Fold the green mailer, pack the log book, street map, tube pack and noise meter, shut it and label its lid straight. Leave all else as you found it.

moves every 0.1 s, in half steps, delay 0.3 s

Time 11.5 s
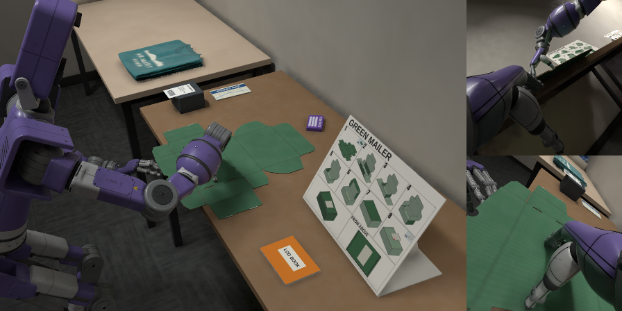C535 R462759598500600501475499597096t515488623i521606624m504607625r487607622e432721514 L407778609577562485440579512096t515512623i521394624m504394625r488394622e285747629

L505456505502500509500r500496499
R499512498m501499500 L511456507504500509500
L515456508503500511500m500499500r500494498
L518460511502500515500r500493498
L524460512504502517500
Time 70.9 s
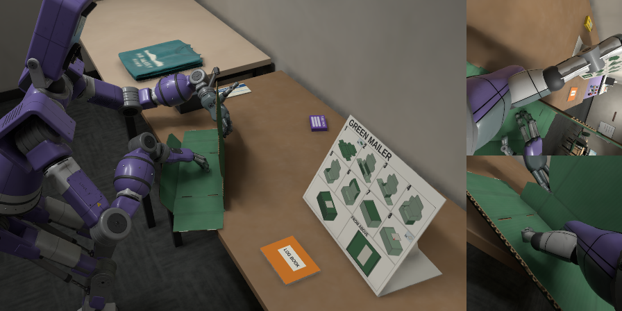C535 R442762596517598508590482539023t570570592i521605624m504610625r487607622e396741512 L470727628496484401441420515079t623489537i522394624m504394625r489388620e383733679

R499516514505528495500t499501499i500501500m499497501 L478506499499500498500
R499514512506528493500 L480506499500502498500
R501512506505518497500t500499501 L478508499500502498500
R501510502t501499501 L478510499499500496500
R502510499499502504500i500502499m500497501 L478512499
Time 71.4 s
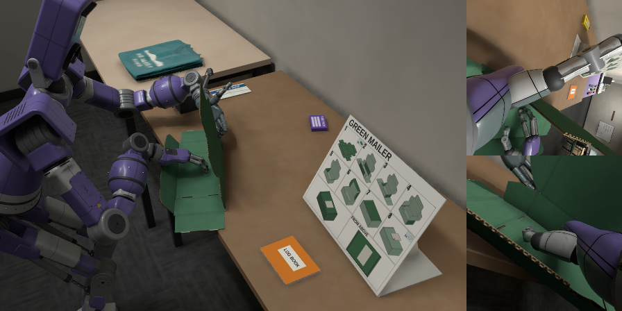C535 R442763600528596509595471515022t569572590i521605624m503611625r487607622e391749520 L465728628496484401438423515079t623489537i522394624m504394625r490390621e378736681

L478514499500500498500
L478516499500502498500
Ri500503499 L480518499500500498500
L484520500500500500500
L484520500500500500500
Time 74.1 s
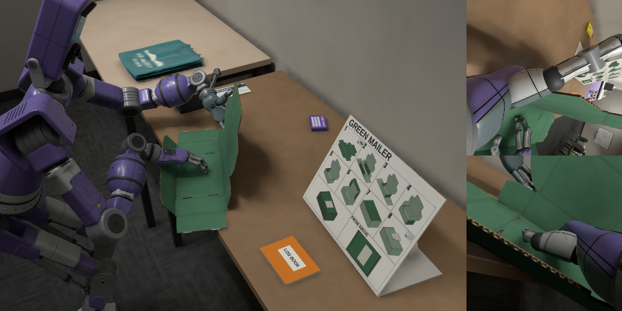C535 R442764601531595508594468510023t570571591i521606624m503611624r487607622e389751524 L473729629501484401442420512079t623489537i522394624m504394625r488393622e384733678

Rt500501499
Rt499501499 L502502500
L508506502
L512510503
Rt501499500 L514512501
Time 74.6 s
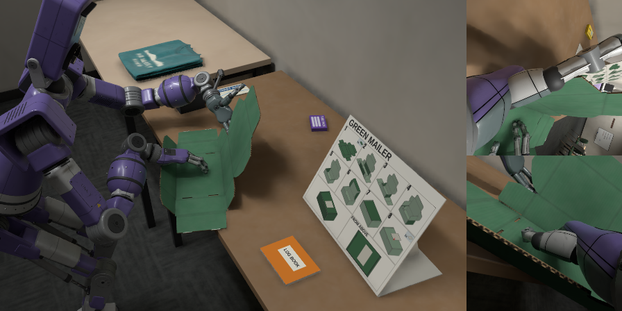C535 R442764601531595509594468510023t570571591i521606624m503611624r487607622e389751524 L476730629502484401442420512079t623489537i522394624m504394625r488393622e386732677

Rt501499501 L513510499
L508506500
hold
hold
hold
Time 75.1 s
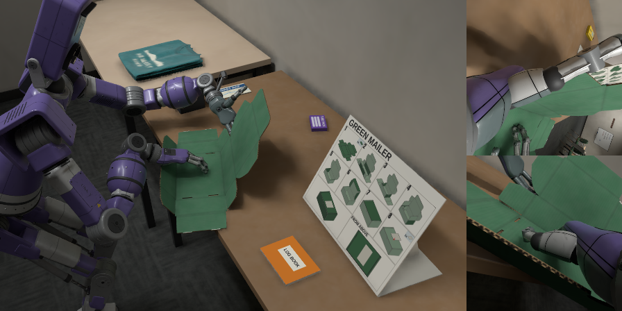C535 R442764601531595509594468510023t570571591i521606624m503611624r487607622e389751524 L479732629502484401442420512079t623489537i522394624m504394625r488393622e388731676

L502502525
Rt499500499 L500504549
Rt499501499 L499504564
Rt499501499 L496504559
L488506538509502496500
Rt501499500 L480512516520506493500
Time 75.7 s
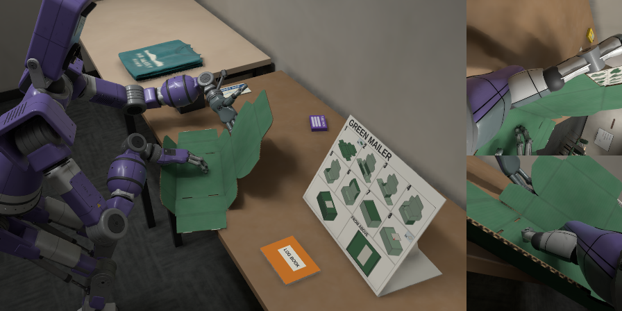C535 R442764601531595509594468510023t570570592i521606624m503611624r487607622e389751524 L479732632502484401442420512079t623489537i522394624m504394625r488393622e389730677

Rt501499501 L474516506527508490500
L474516506527508490500
L474516504525506492500
Rm500497501 L475516502525506492500
L485512502
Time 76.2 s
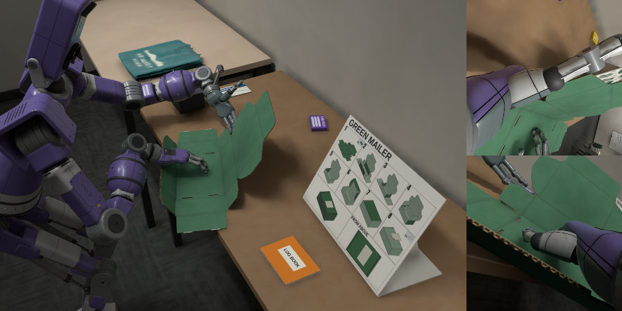C535 R442764601531595509594468510023t569571591i521606624m503611624r487607622e389751524 L475735643498496400438421504079t623489537i522394624m504394625r488393622e386729682

L496506501504502499500
hold
Rt499501499
Rm500497502 L500500500
L495498495
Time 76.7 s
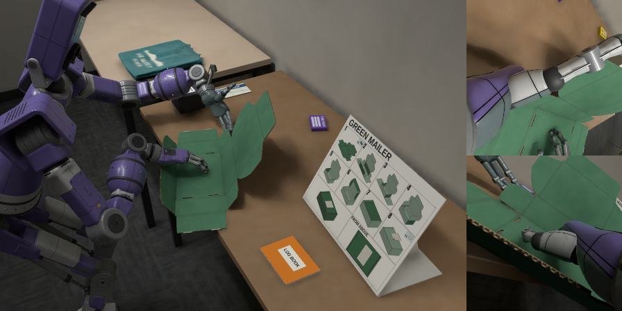C535 R442764601531595509594468510023t570570592i521606624m503611624r487607622e389751524 L470739643495512401434425494079t623489537i522394624m504394625r488393622e381729686

Rt501499500 L486498490500500498500
Rt501499501 L478496488501492494500
L474494487502484492500
R500510498 L471492485500482490500
L471490483501482488500e444516519
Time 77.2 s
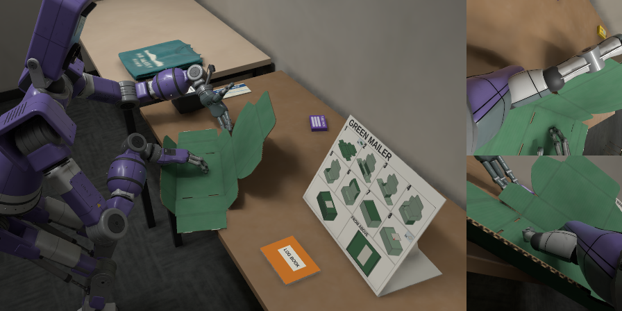C535 R442764601531595509594468510023t569571591i521606624m503611625r487607622e389751524 L468738642495513401433426494079t623489537i522394624m504394625r488392622e380730686

L476492482499484489500e451514515
L478492480494486490500
L480492481492486492500
Rt499501499 L479492478492488492500
L481494475493490494500m500501501
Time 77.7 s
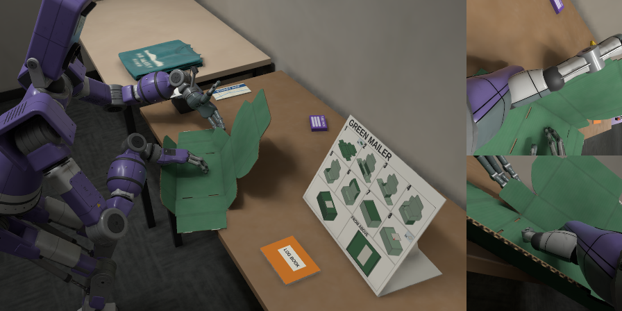C535 R442764601531595509594468510024t570570592i521607624m503611625r487607622e389750523 L461736638513513402428433482080t623489537i522394624m504393625r488392622e366735691

L486496474493490494500
Rt501499500 L488498474491490494500
L488500472491490494500
L491502471491490496500
L497502472491490496500
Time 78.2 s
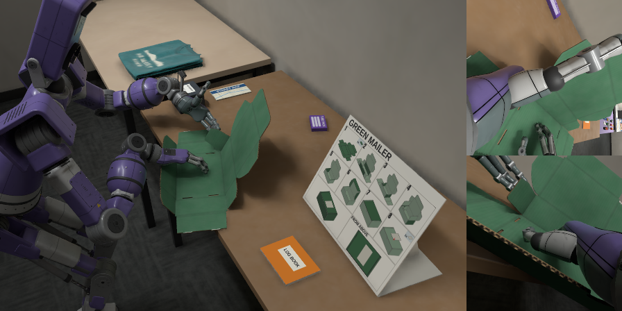C535 R442764601531595509594468510023t569571591i521607624m503611625r487607622e389751523 L457734632524506403426436478080t623489537i522394624m504392625r488393622e358739690

L498504473491492496500
Rt500501500 L501502471491492496500
L505504472493492496500
Rt499501500 L507506473492492498500
L511508474492494498500
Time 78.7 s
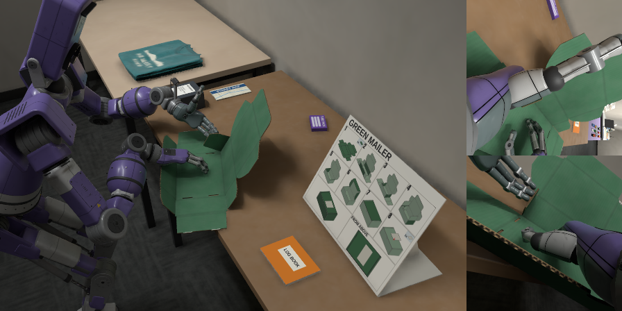C535 R442764601531595509594468510024t570570591i521607624m503611625r487607622e389751523 L455734626532497405425438476080t623489537i522394624m504392625r488393622e353745685

L513508474492494498500
Rt499500499 L516508477493494496500
L516510477493494496500
Rt501499500 L512508486
hold
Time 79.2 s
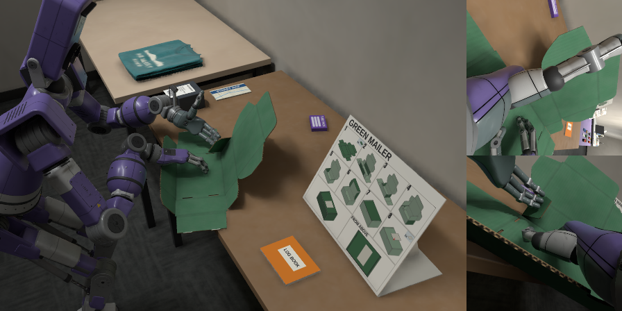C535 R442764601531595508594468510023t569571591i521607624m503611625r487607622e389751523 L457735619538491408425438475080t623489537i522394624m504393625r488393622e352750678

hold
hold
hold
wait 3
Rt499501500
hold
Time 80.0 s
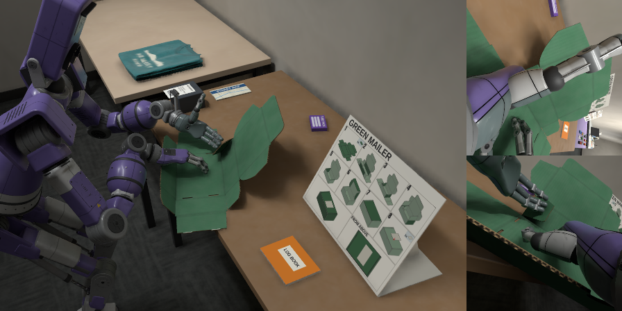C535 R442764601531595509594468510024t570570591i521607624m503611625r487607622e389751523 L459736617540487409425439475079t623489537i522394624m504394626r488393622e353753674

Rt499501499
hold
Rt501499501
Rt501499501
hold
hold
hold
hold
hold
hold
hold
Rt499501499
hold
hold
Rt501499501
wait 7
Rt499501499
hold
hold
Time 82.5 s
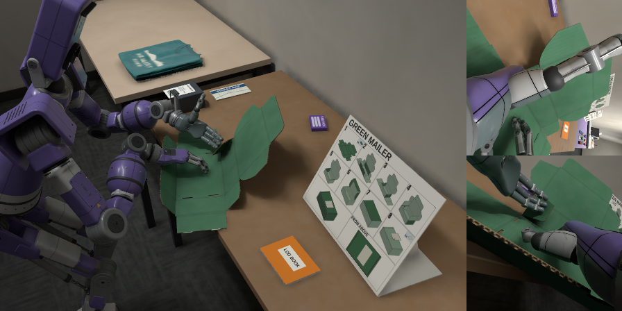C535 R442764601531595509594468510023t569571591i521607624m503612625r487607622e389751523 L459736617540487409425439475079t623489537i522394624m504394626r488393622e353753674

Rt501499500
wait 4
Rt500501500
hold
Rt499501500
hold
hold
Rt499500499
hold
Rt501499501
Rt501499501
hold
Rt501500500
hold
hold
hold
Rt499500500
Rt499501500
Rt499501499
Rt499501499
hold
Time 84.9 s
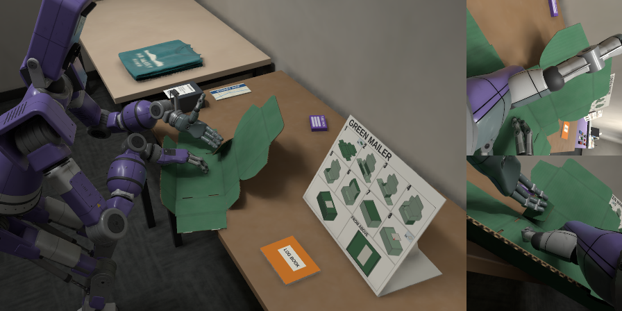C535 R442764601531595509594468510023t569571591i521607624m503612625r487607622e389751523 L459736617540487409425439475079t623489537i522394624m504394626r488393622e353753674

Rt501499501
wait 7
Rt499501499
hold
hold
Rt501499501
Rt501499501
hold
hold
hold
hold
hold
hold
Rt499501499
hold
hold
Rt501499500
hold
hold
hold
hold
hold
Rt499501500
hold
hold
hold
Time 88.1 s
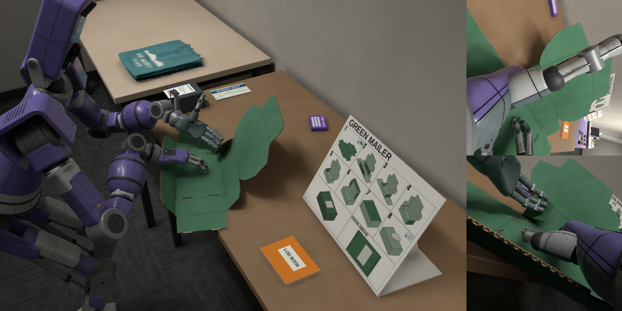C535 R442764601531595509594468510023t570571591i521607624m503612625r487607622e389751523 L459736617540487409425439475079t623489537i522394624m504394626r488393622e353753674

Rt499500499
hold
Rt501499500
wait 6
Rt499501500
hold
hold
Rt499501499
hold
Rt501499501
hold
hold
hold
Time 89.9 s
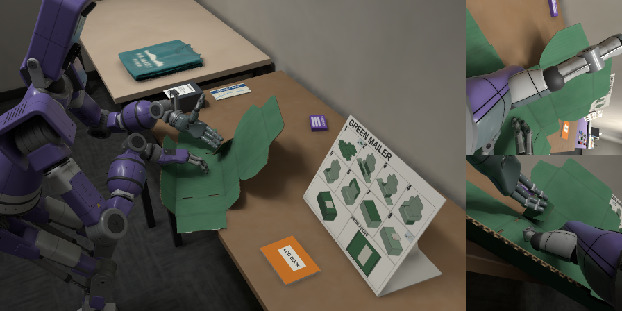C535 R442764601531595509594468510023t569571591i521607624m503612625r487607622e389751523 L459736617540487409425439475079t623489537i522394624m504394626r488393622e353753674

hold
hold
hold
Rt500500499
Rt499501499
hold
hold
Rt501499501
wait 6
Rt499501499
hold
hold
hold
Rt501499500
hold
hold
hold
hold
hold
Rt499501500
hold
hold
hold
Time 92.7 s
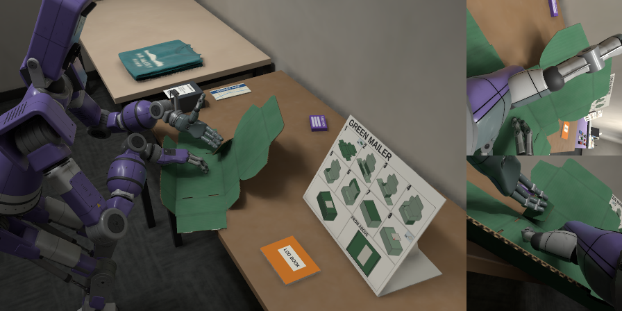C535 R442764601531595509594468510023t570571591i521607624m503612625r487607622e389751523 L459736617540487409425439475079t623489537i522394624m504394626r488393622e353753674

Rt499500499
hold
Rt501499501
Rt501499501
hold
Rt501500500
hold
hold
Rt499500500
hold
Rt499501500
Rt499501499
Rt499501499
hold
Rt501499501
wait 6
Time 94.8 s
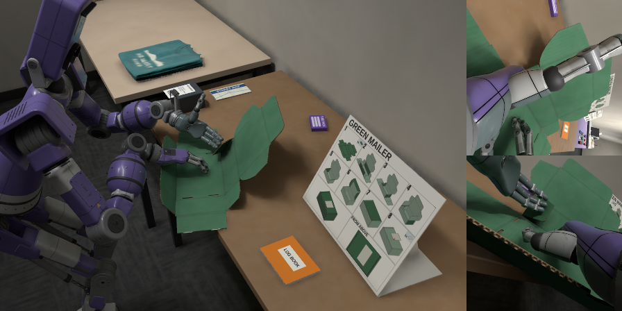C535 R442764601531595509594468510024t570570592i521607624m503612625r487607622e389751523 L459736617540487409425439475079t623489537i522394624m504394626r488393622e353753674

hold
Rt499501499
hold
hold
Rt501499501
Rt501499501
hold
hold
hold
hold
hold
Rt500501499
Rt499501499
hold
hold
Rt501499501
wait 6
Rt500501499
Rt499501499
hold
hold
Rt501499501i500499501
hold
hold
hold
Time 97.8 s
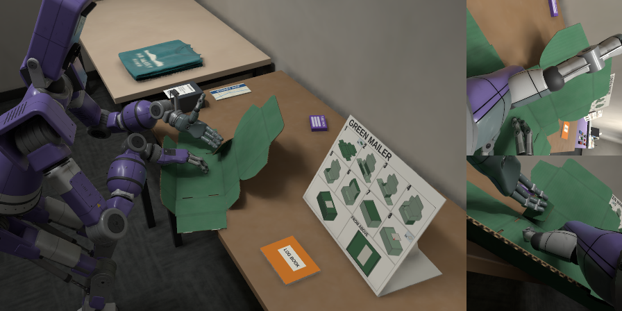C535 R442764601531595509594468510023t569571591i521607624m503612625r487607622e389751523 L459736617540487409425439475079t623489537i522394624m504394626r488393622e353753674

hold
hold
Rt500500499
Rt499500499
Rt499501499
Rt499501499i501500500
Ri501500500
Rt501499500i500499500
Rt501499501i499500500
hold
hold
Ri500499500
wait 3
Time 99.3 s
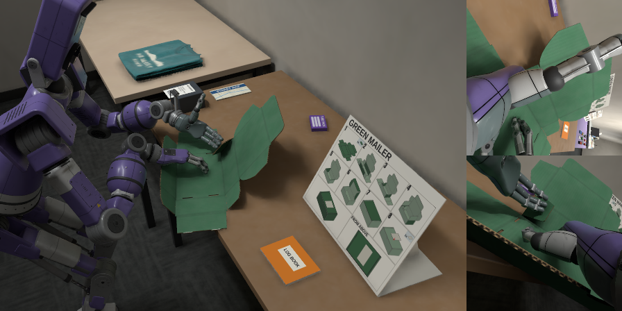C535 R442764601531595509594468510024t570570591i521607624m503612625r487607622e389751523 L459736617540487409425439475079t623489537i522394624m504394626r488393622e353753674

hold
Rt499501499 L494496509503502503500
L485490519505504503500
Ri500499501 L486488523506506501500e496478540
Rt501499501 L490492524507508504500e501476539
Rt501499501 L494494525507508504500e502476535
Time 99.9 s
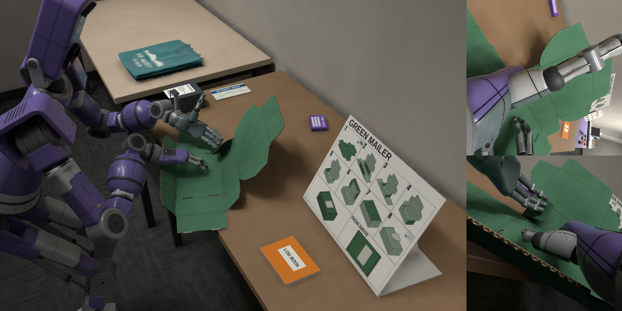C535 R442764601531595509594468510023t569571591i521607623m503612625r487607622e389751523 L459736617540488409425439475079t623489537i522394624m504394626r488393622e353752674

L494494523508506502500
L498496526507508504500
L502498527507510504500
L503500530507510504500
L503500528507508504500
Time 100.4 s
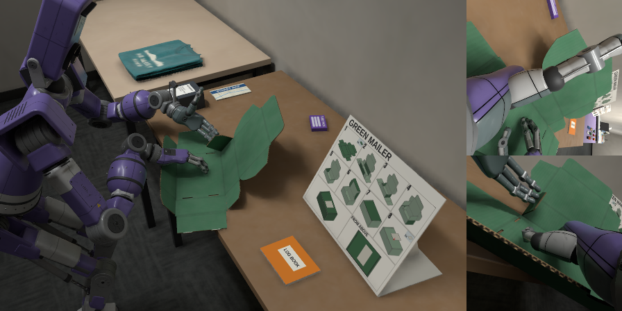C535 R442764601531595509594468510024t570570591i521606624m503612625r487607622e389751523 L456734623535495406425438475079t623489537i522394624m504394626r488393622e352747684

L508502527507508506500
Rt499501499 L512504526509510506500
L515506524509512506500
L510506525507512504500
Rt501499500 L493504529507508498500
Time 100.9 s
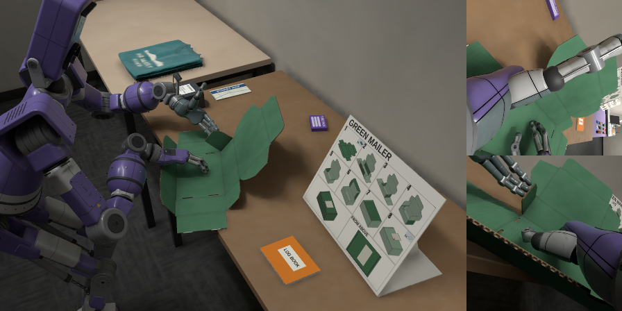C535 R442764601531595509594468510024t570570592i521607624m503612625r487607622e389751523 L456733630527502404426437477079t623489537i522394624m504394626r488393622e355741690

Rt501499501 L477504535504504491500
L467504535503502488500
Ri501500500 L467506535503502486500
L467506535503502486500
L463506532501502486500
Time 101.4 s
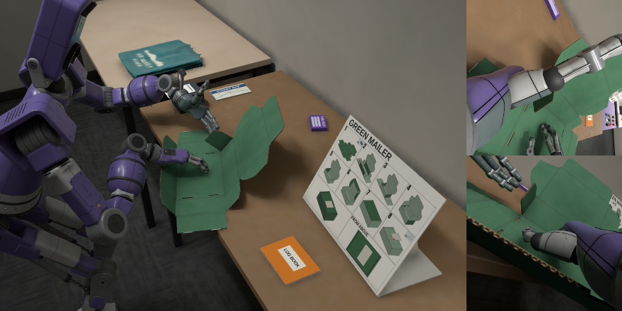C535 R442764601531595509594468510023t569571591i521606624m503612625r487607622e389751523 L455735638519509402424439480079t623489537i522394624m504394626r488393622e355737693

Ri500499500 L453510523503502480500
Rt500501499 L443516513504504474500
Rt499501499 L438518509507504471500
L438518509506504468500
L438518509505506470500
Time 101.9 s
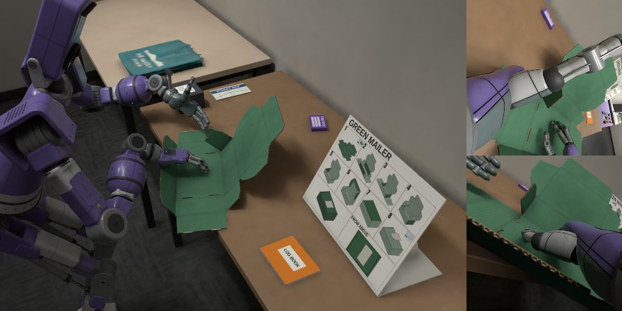C535 R442764601531595509594468510024t570570592i521607624m503612625r487607622e389751523 L444736646519509402416451479079t623489537i522394624m504394626r488393622e341737696

Rt501499501 L436518509505506470500
L436516509507506471500
L436516507508506469500
L435520503506506468500
L437522497506506468500
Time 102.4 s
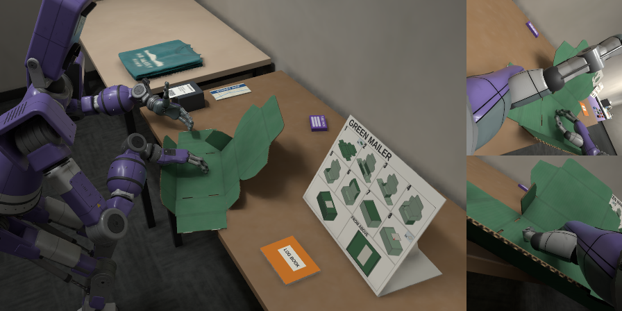C535 R442764601531595509594468510023t569571591i521607624m503612625r487607622e389751523 L428741649518510402405476480079t623489537i522394624m504394626r488393622e321742688

L440524493506506468500
L440524493506506468500
Rt499501499 L438526491506506468500
L445522489507506471500
L469518482505506481500
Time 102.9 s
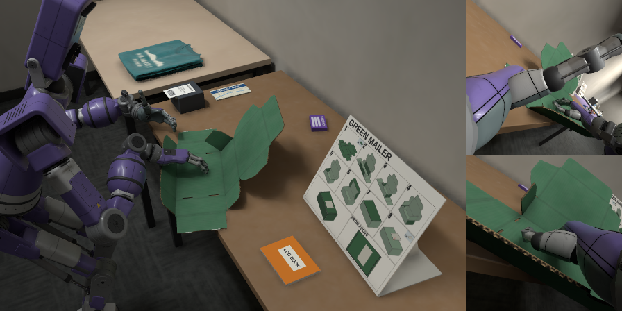C535 R442764601531595509594468510024t570570592i521607624m503612625r487607622e389751523 L411746649518511402402505483079t623489537i522394624m504394626r488393622e307748672

L496514474502504490500
L512510470501502494500
Rt501499501 L512508468501502496500
L510510467501502496500
L510510469
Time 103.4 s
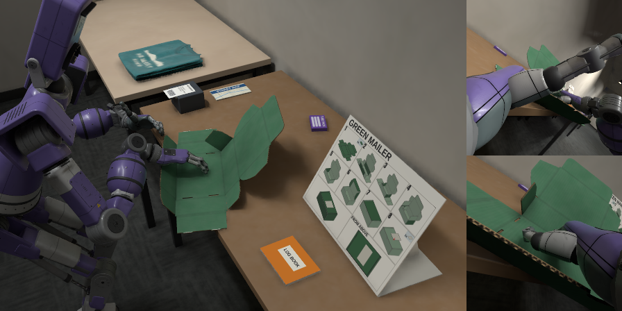C535 R442764601531595509594468510023t569571591i521607624m503612625r487607622e389751523 L400751646517512402404527487079t623489537i522394624m504394626r488393622e302750661

L507506481500500498500
hold
hold
hold
R502506490495486511500t499501499 L502498482499500504500
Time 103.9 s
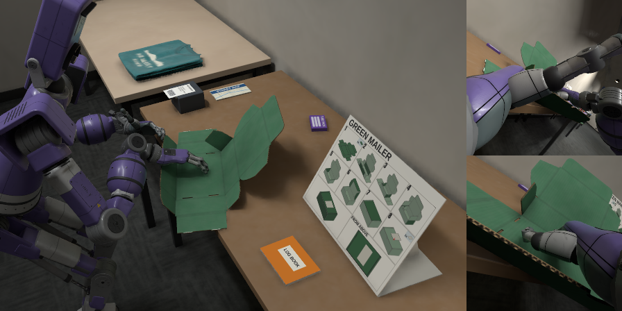C535 R442764601531595509594468510024t570570592i521607624m503612625r487607622e389751523 L402753638516512402405530488079t623489537i522394624m504394626r488393622e304752657

R502502482492472515500e523472456 L504494466497502505500
R505502479490464516500 L503494472
R505500479490464516500t501499500 L500498490500500502500
R507500479490464516500m500497501 L500500500
R507500481490464516500
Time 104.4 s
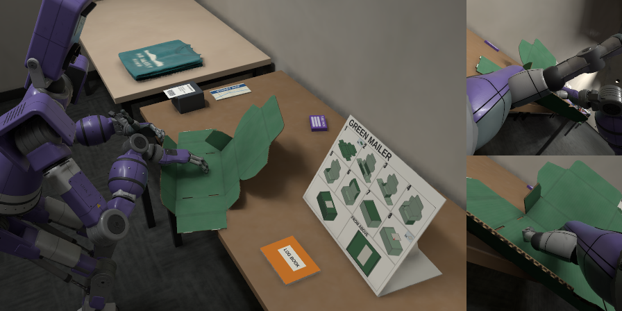C535 R442763599526596509594473523023t569571591i521607623m503612625r487607622e391748519 L403752634515511402405528489079t623489537i522394624m504394626r488393622e303753656

R509498482490464516500
R509498482490464516500 L500502498
R509498480490462516500 L502498484499500504500
R511498482488462516500t499501500 L502494467498502508500
R513498482488462516500 L500490457498502510500
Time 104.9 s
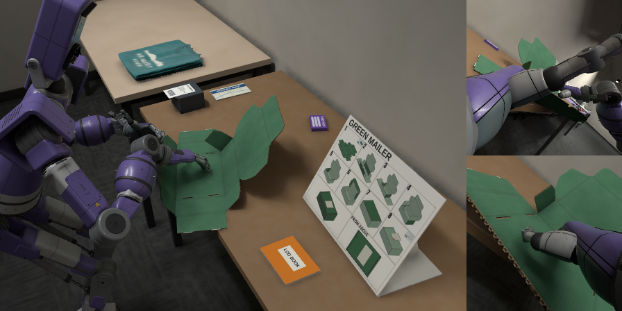C535 R443761594514599506583485553024t570570591i521607624m502612625r487607622e397739508 L402752633515511402405527488079t623489537i522394624m504394626r488393622e303752655

R512498486488464516500 L500488459496502509500
R512498486488464516500t499500499 L500488457496502507500
R513498489490466514500t499500499 L500490459498502508500
R508502492493478511500 L500494475
Rt501500500 L500498492500500502500
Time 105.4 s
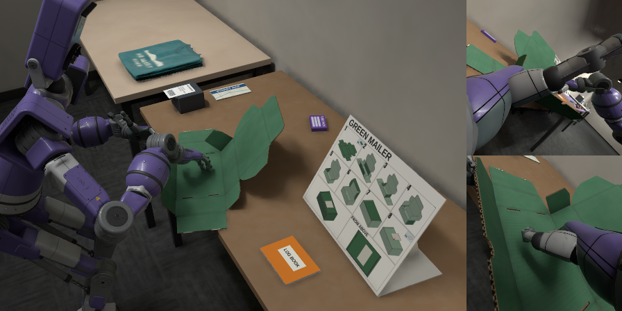C535 R446759589503600500562499578023t569571591i521606624m501612624r487607622e403728502 L402750624513510401403520489079t623489537i522394624m504394626r488393622e301752654

Rt501500501
R496506499497498503500
hold
R498506500497496503500t500488510i500489503m503477502r500482500
R503508495498484501500t486462527i500488502m504478502r500487500
R509508490496470501500t456434532i500496501m504481500r500498499
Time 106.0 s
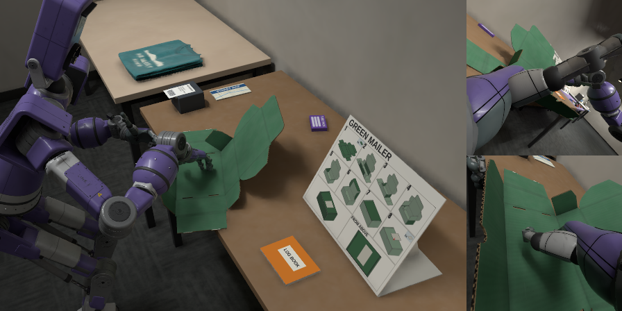C535 R448758588498600497552503585023t569571591i521606624m501612624r487607622e406725502 L402749620512510401402517490079t623489537i522394624m504394626r488393622e300752653

R512510486496464501500t450437522i500508499m503494500r500512500
R514510487496464501500t463454505i500508499m502500501e512482501
R515510487496464501500t483477497i500506499m501503501r500507500
R515510489496462501500t493489497m500504501r500502500
R516512492496462501500m499506501
